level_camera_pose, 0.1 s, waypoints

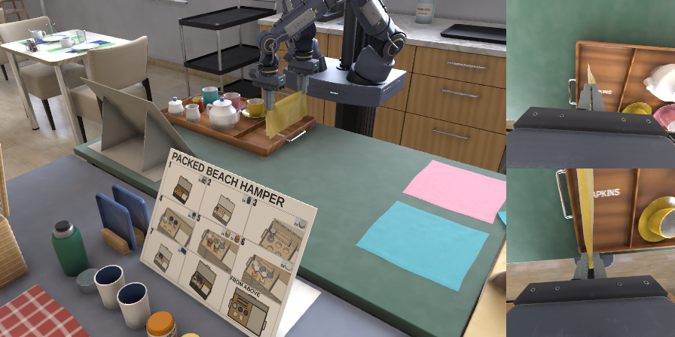R 173 553 1519, 0 100 -1, -77 0 64, 10. L 39 553 1361, 0 100 0, -76 0 64, 2. Base. Camera 711, -2 51 86, 100 3 0
R543638630500600499423500564010 L510638590500600500424500564002 B500500500

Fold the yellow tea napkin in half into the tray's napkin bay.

R535638634500600500424500565005 L502638595500600500425500566000 B500499500
